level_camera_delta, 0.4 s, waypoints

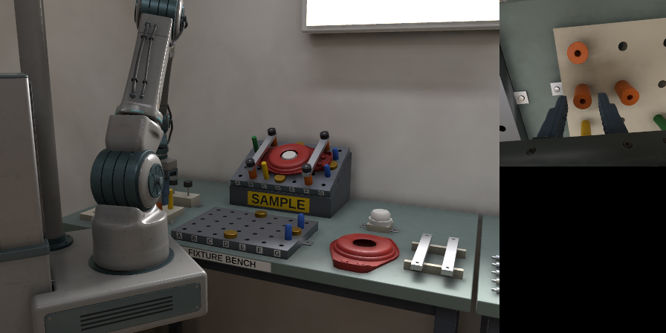R -261 393 1350, 0 100 0, -90 0 43, 38. Base. Camera 455, 0 22 98, 100 0 0

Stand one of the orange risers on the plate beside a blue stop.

R500522500500500500500 B500500500
